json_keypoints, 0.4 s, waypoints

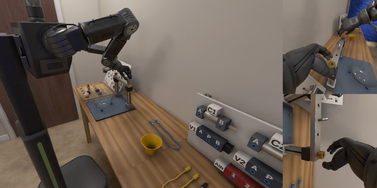R 490 -129 247, 22 -59 -78, 94 35 0, 35, tips 13 16 104, 20 63 105, 5 63 105, -8 34 55, -18 33 49. L 547 101 248, -56 -29 -78, -45 89 0, 34, tips 12 -16 104, 20 -63 105, 5 -62 105, -9 -34 55, -18 -33 49. Base. Camera -139 -853 590, 65 62 -44, 69 -72 2
{"right": {"points": [464.1, -58.8, 340.2, 464.9, -138.8, 246.7, 516.0, -119.5, 246.6], "thumb": [13.1, 15.5, 104.1], "index": [19.7, 62.7, 105.3], "middle": [5.5, 62.7, 105.4], "ring": [-8.3, 34.1, 54.9], "little": [-17.9, 32.6, 49.3]}, "left": {"points": [615.0, 135.6, 340.8, 535.2, 125.5, 247.7, 559.6, 77.1, 247.9], "thumb": [12.3, -15.8, 104.1], "index": [19.7, -62.7, 105.3], "middle": [5.4, -62.3, 104.9], "ring": [-8.5, -33.5, 54.7], "little": [-18.5, -33.0, 49.2]}, "base": [0.0, 0.0, 0.000]}

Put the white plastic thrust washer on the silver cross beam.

{"right": {"points": [453.3, -139.4, 387.0, 437.9, -193.4, 277.5, 491.3, -180.9, 277.6], "thumb": [12.9, 15.6, 104.1], "middle": [5.8, 62.5, 105.3], "ring": [-8.4, 33.7, 54.5], "little": [-17.5, 32.5, 49.4]}, "left": {"points": [587.2, 195.5, 355.1, 519.8, 184.2, 252.8, 548.9, 138.3, 253.2], "thumb": [12.1, -15.9, 104.0], "index": [19.7, -62.9, 105.3], "ring": [-8.5, -33.5, 55.5], "little": [-18.3, -33.0, 49.4]}, "base": [-0.1, 0.1, 0.000]}
